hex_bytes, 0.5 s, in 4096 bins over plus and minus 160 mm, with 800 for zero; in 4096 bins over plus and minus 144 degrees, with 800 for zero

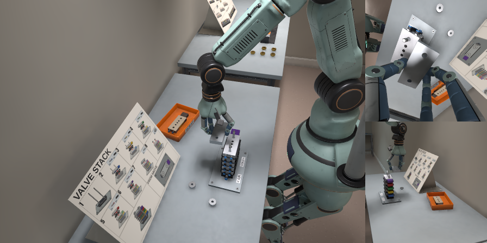R 66 686 678, 4 100 -2, -95 4 32, 25, tips 0 -49 146, 5 4 146, -4 4 146. Base. Camera 887, -4 68 73, 100 6 0

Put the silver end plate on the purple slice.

8055EA73E80F7FE807B36800800800800800800800800800800800800
